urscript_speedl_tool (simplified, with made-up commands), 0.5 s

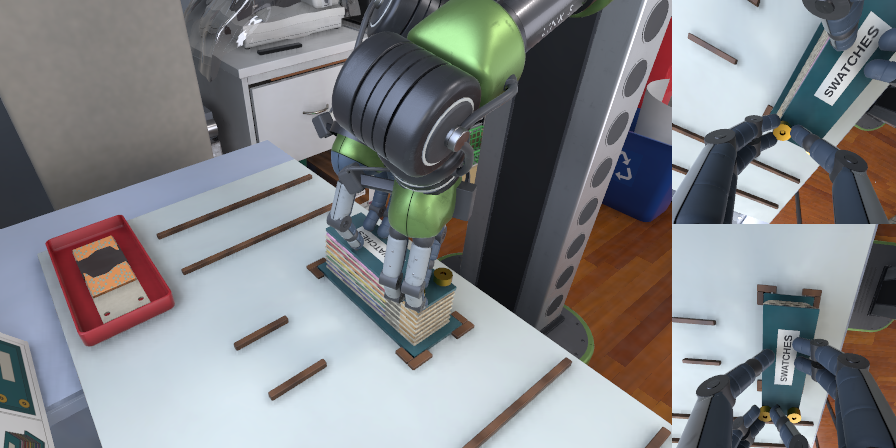R 26 346 449, 0 100 0, 69 0 72, 20, tips 0 -19 146, 12 18 147, -12 18 146. L 73 349 356, -2 100 -1, 50 2 87, 12, tips 0 15 146, 12 -13 146, -12 -14 147. Base. Camera 446, -2 60 80, 100 3 0

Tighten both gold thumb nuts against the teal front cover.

right: speedl(in_tool([0.000, 0.000, 0.000, 0.00, 0.00, 0.00]), a=5)
right: rq_move(215)
right: set_thumb([0.000, 0.000, 0.000])
right: set_index([0.000, 0.000, 0.000])
right: set_middle([0.000, 0.000, 0.000])
left: speedl(in_tool([0.000, 0.000, -0.006, -0.01, 0.00, -0.05]), a=5)
left: rq_move(236)
left: set_thumb([0.000, 0.006, 0.003])
left: set_index([0.000, 0.000, 0.000])
left: set_middle([0.000, -0.003, 0.004])
set_base([0.000, 0.000, 0.000])
